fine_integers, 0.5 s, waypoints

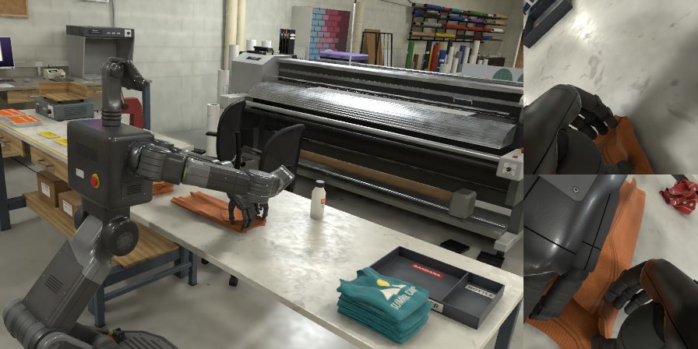R 528 -231 24, 0 0 -100, 6 100 0, 39, tips 15 20 124, 21 74 126, 4 74 125, -12 74 122, -28 77 109. L 407 -234 23, 0 0 -100, -7 100 0, 40, tips 15 -19 124, 21 -74 125, 4 -74 125, -12 -75 122, -27 -77 109. Base. Camera -809 -1375 778, 72 62 -31, 66 -75 6
52770,-23061,2356,-1001,-31372,73,3935,1476,1976,12422,2097,7388,12566,400,7433,12534,-1245,7422,12188,-2775,7673,10920,40684,-23406,2287,1135,-31395,53,3955,1500,-1924,12422,2072,-7393,12520,394,-7366,12485,-1238,-7459,12173,-2749,-7650,10881,0,0,0

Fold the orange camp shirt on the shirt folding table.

52772,-23102,1939,-1000,-31377,80,3957,1496,1999,12420,2094,7446,12563,406,7367,12531,-1242,7429,12185,-2770,7692,10919,40684,-23364,1879,1128,-31405,53,3984,1509,-1905,12423,2069,-7449,12516,396,-7372,12482,-1234,-7510,12168,-2747,-7667,10881,5,-2,0
